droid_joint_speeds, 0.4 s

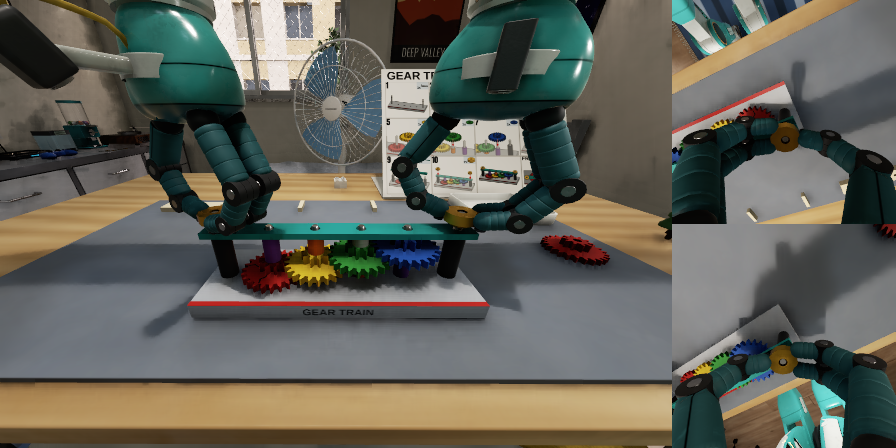R joints 115 63 -86 129 95 -77 -152, 379 -115 81, 0 1 -100, -48 -88 -1, 19, tips 0 -21 129, 12 14 130, -12 16 130. L joints 92 56 -59 128 -92 98 154, 377 110 79, 0 1 -100, 45 90 0, 18, tips 0 21 130, 12 -14 131, -12 -15 130. Torso joints 409. Base. Head 0 26. Camera 192 0 169, 90 0 -44, 0 -100 0

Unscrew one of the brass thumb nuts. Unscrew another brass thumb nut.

[0.04, -0.01, -0.03, -0.01, 0.02, 0.01, 0.58, 0.80, 0.000, -0.030, 0.009, 0.000, 0.019, 0.006, 0.000, 0.024, 0.008, 0.00, 0.01, 0.00, 0.00, 0.01, -0.01, -0.60, 0.81, 0.000, 0.030, 0.008, 0.000, -0.021, 0.006, 0.000, -0.024, 0.007, 0.001, 0.000, 0.000, 0.000, 0.00, 0.00]
